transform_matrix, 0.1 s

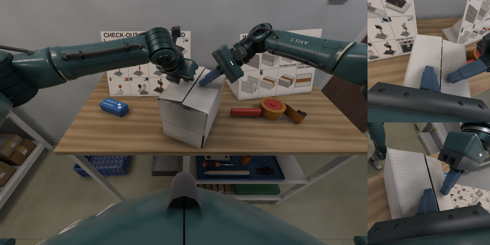R 560 -65 1062, -13 77 -63, 32 63 71, 0. L 588 -8 1062, 60 -30 -74, -44 -90 1, 0. Base. Head 0 48. Camera 107 0 1359, 67 0 -74, 0 -100 0
right matrix: -0.938 0.320 -0.134 0.560 0.106 0.631 0.768 -0.065 0.330 0.706 -0.626 1.062; gripper: 0.000
left matrix: 0.667 -0.443 0.599 0.588 -0.326 -0.896 -0.300 -0.008 0.670 0.005 -0.742 1.062; gripper: 0.000
base: 0.000 0.000 0.000
head: 0.002 0.839

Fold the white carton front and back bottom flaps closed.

right matrix: -0.938 0.320 -0.136 0.560 0.104 0.630 0.769 -0.063 0.332 0.707 -0.624 1.059
left matrix: 0.670 -0.448 0.591 0.586 -0.328 -0.894 -0.306 -0.010 0.666 0.012 -0.746 1.059
